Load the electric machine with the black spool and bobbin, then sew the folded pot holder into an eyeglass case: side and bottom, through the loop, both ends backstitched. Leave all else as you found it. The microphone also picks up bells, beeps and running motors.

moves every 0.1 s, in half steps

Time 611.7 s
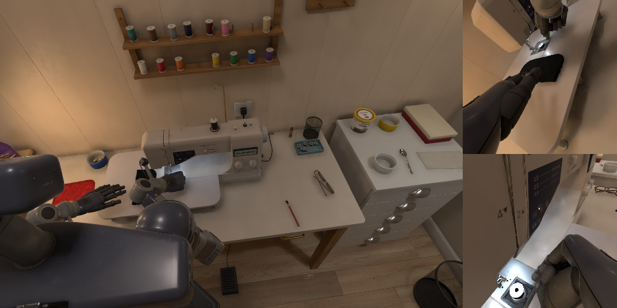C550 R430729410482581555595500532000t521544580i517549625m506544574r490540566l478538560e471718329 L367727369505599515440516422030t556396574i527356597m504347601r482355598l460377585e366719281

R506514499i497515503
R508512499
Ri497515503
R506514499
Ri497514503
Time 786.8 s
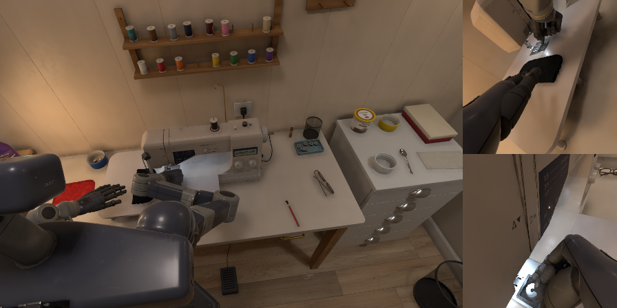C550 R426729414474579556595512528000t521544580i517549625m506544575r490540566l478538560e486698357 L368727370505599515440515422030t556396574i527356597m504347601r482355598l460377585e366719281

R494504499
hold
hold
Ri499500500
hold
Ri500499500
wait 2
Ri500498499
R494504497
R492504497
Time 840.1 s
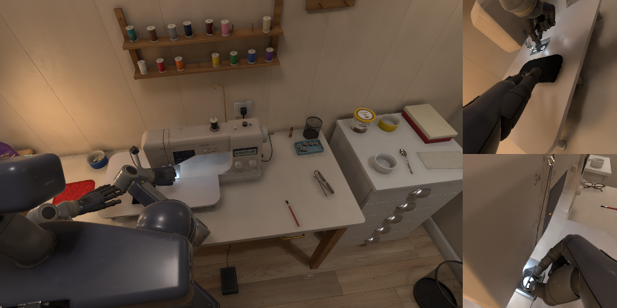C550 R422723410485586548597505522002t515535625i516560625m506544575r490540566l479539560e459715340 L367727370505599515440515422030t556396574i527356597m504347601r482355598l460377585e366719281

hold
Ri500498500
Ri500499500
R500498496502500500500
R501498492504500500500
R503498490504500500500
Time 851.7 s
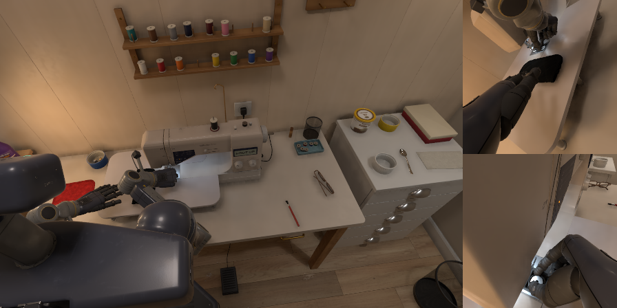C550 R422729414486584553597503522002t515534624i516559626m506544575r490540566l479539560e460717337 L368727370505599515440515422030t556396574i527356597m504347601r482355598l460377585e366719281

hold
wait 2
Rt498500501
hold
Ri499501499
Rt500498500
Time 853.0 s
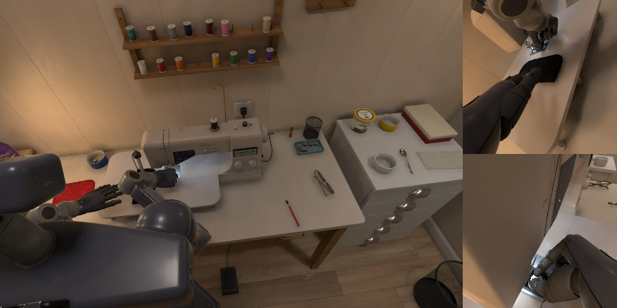C550 R422730413485584553597503522000t514540624i516557626m506544575r490540566l479539560e460717337 L367727370505599515440515422030t556396574i527356597m504347601r482355598l460377585e366719281

R502502498i501495500
Rt501503499i501496499m500500499r500500499
R500504498t501508497i501493497m500500497r500500497l500500498
Rt501507497i501494497l501500497
Rt500506498i500495498m500500497r500500497
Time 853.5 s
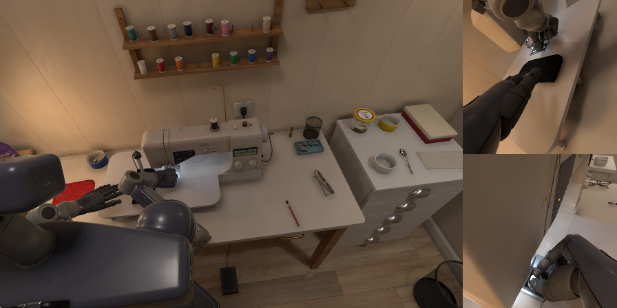C550 R422730413485584553597503522000t515540625i517556626m506544572r490540564l479539557e460717337 L367727369505599515440515422030t556396574i527356597m504347601r482355598l460377585e366719281

Rt501507498m500500497r500500497l501500497
Ri501493498m500500497r500500497
Rt501508497m500500497r500500497l500500498
Rm500500497l500501498
Rm500500497r500501498
Rm500500497
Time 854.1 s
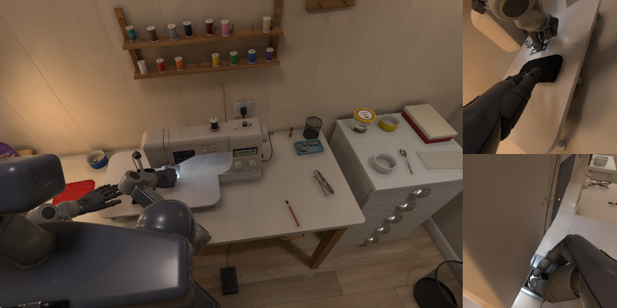C550 R422730413485584553597503522000t515539624i517556626m506544566r491541559l479540554e460717337 L367727370505599515440515422030t556396574i527356597m504347601r482355598l460377585e366719281

Rr499501498l500501499
hold
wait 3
R500500498
R500500500
R500498500
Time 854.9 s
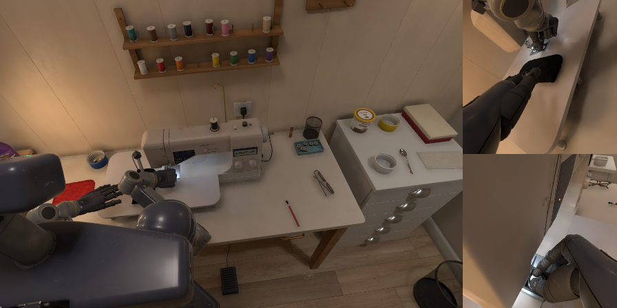C550 R422730414486584553597503522000t515539624i517556626m507544565r490541558l479541553e460717337 L367727370505599515440515422030t556396574i527356597m504347601r482355598l460377585e366719281

Ri500494498r500501500
hold
R500496498
hold
R500496498
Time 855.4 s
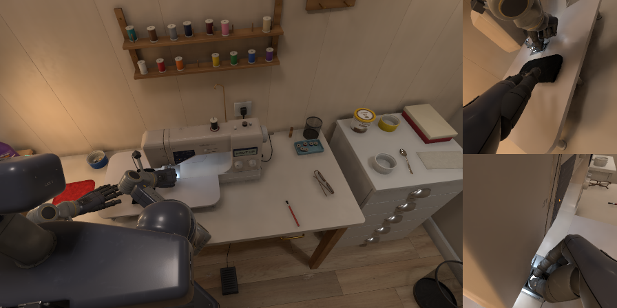C550 R422730413486584553597503522000t515540624i516556626m507544565r490542558l479541553e459717337 L368727370505599515440515422030t556396574i527356597m504347601r482355598l460377585e366719281

R500496498
R500496498
R500496498
R500496500
hold
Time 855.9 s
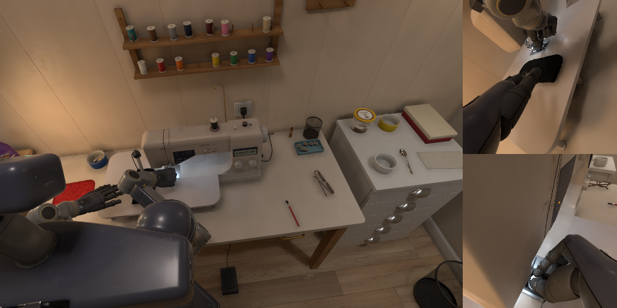C550 R422729414485584553597503522000t515540624i516556626m507544565r490542558l479541553e459716337 L368727370505599515440515422030t556396574i527356597m504347601r482355598l460377585e366719281

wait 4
R500496498
hold
R500494498
hold
R500496498
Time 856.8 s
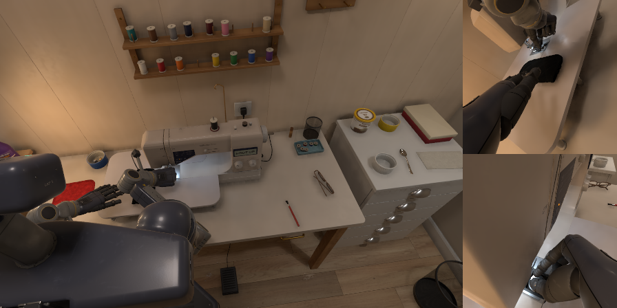C550 R422728414485584553597503522000t515540624i516556626m507544565r490542558l479541553e459716338 L368727370505599515440515422030t556396574i527356597m504347601r482355598l460377585e366719281

R500496498
R500494498
R502496498
R502496498
hold
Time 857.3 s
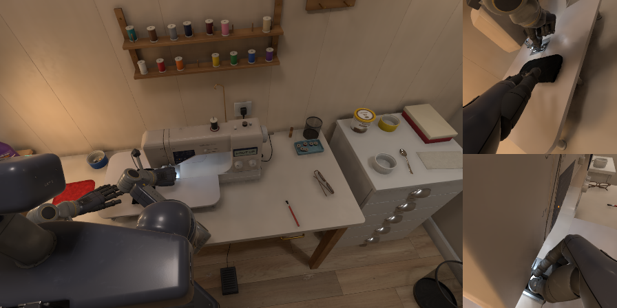C550 R422727414485584553597503522000t515540624i516556626m507544565r490542558l479541553e459716338 L368727370505599515440515422030t556396574i527356597m504347601r482355598l460377585e366719281

R500494496
R500494496
R500494496
R500494496
R501494494
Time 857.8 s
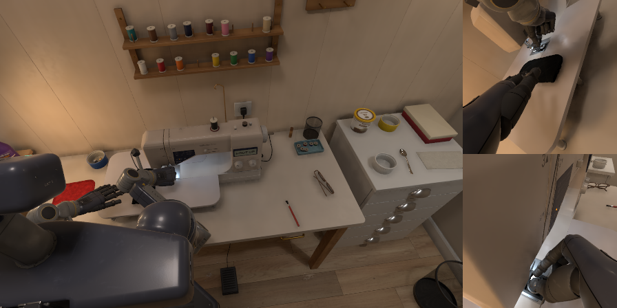C550 R422726413485584553597503522000t515540624i516556626m507544565r490542558l479541553e459716338 L368727370505599515440515422030t556396574i527356597m504347601r482355598l460377585e366719281

R501496492
R501498490
R501498490
R503496490
R505496491
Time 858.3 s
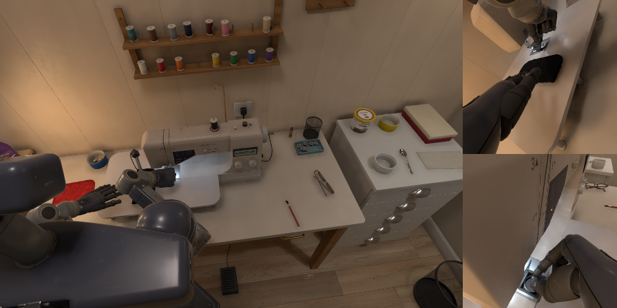C550 R422725411485584553597503522000t515540624i516556626m507544565r490542558l479541553e459717337 L368727370505599515440515422030t556396574i527356597m504347601r482355598l460377585e366719281

R505498489
R505498489
R508498487
R508496487
R506496487
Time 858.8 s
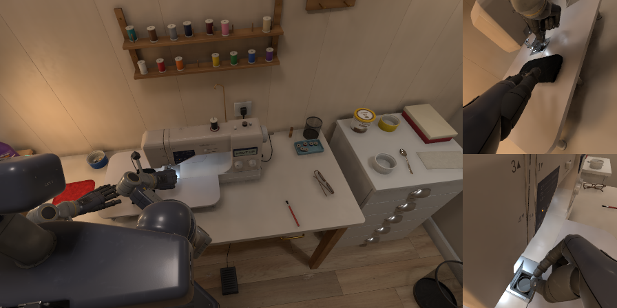C550 R424725408485584553597503522000t515540624i516556626m507544565r490542558l479541553e460718334 L368727370505599515440515422030t556396574i527356597m504347601r482355598l460377585e366719281

R506498487
R506498487
R504496486
hold
R500500496
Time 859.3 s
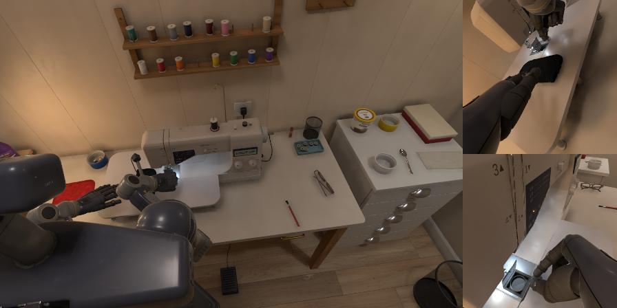C550 R425724405485584553597503522000t515540624i516556626m507544565r490542558l479541553e461718332 L368727370505599515440515422030t556396574i527356597m504347601r482355598l460377585e366719281

hold
hold
hold
R508498497500496500500
R515498494500492500500
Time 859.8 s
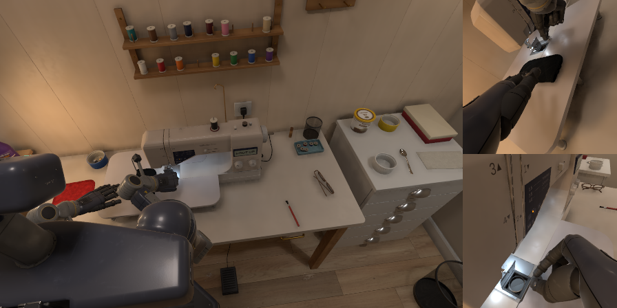C550 R426724405485584552597503523000t515540624i516556626m507544565r490542558l479541553e461719331 L367727370505599515440515422030t556396574i527356597m504347601r482355598l460377585e366719281

R517498492500490500500
R519498490500490500500
R521498492500488500500
R523498492500486500500
R525498491500486500500
